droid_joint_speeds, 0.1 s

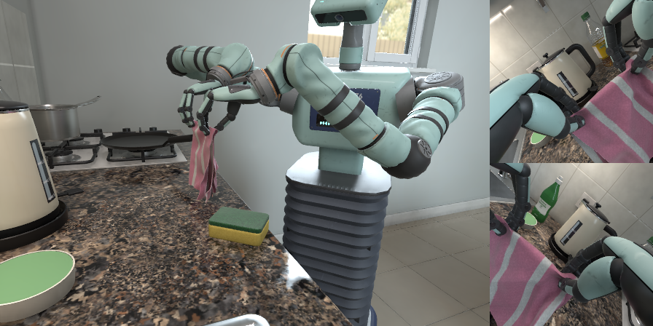R joints 90 92 -65 143 91 -110 144, 454 -278 167, 31 3 -95, 81 -52 25, 0, tips 14 36 102, 18 49 105, 3 48 104. L joints 76 1 -27 83 -161 84 173, 518 -197 168, 4 -42 -91, -60 72 -36, 0, tips 14 -35 103, 17 -48 105, 4 -48 104. Torso joints 222. Camera 1005 99 266, -87 -40 -28, -42 91 2

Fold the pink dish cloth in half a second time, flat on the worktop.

[0.31, -0.17, 0.00, 0.09, 0.86, -0.24, 0.35, 0.99, 0.000, 0.000, 0.000, 0.000, 0.000, 0.000, 0.000, 0.000, 0.000, -0.11, 0.24, -0.08, 0.62, -0.15, 0.70, 0.07, 0.99, 0.000, 0.000, 0.000, 0.000, 0.000, 0.000, 0.000, 0.000, 0.000, -0.001]
